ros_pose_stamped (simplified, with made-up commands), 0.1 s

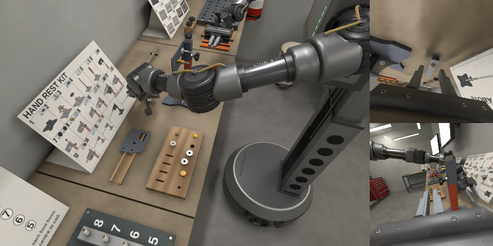R 468 -9 226, 1 100 0, 100 -1 1, 10. L 688 181 47, 21 -61 -76, 95 32 0, 38. Base. Camera 295 856 771, 20 -61 -77, -95 -33 1
right_pose: {position: {x: 0.4681, y: -0.0093, z: 0.2263}, orientation: {x: -0.499, y: -0.499, z: -0.504, w: 0.497}}
right_gripper: {position: 0.0097}
left_pose: {position: {x: 0.6885, y: 0.1810, z: 0.0474}, orientation: {x: 0.549, y: 0.762, z: -0.201, w: 0.279}}
left_gripper: {position: 0.0378}
base: {forward: 0.0000, left: 0.0000, turn_left: 0.000}

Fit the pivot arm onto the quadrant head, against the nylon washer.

right_pose: {position: {x: 0.4682, y: -0.0093, z: 0.2261}, orientation: {x: -0.499, y: -0.499, z: -0.504, w: 0.497}}
right_gripper: {position: 0.0098}
left_pose: {position: {x: 0.6896, y: 0.1804, z: 0.0451}, orientation: {x: 0.548, y: 0.762, z: -0.200, w: 0.279}}
base: {forward: 0.0001, left: 0.0000, turn_left: 0.000}
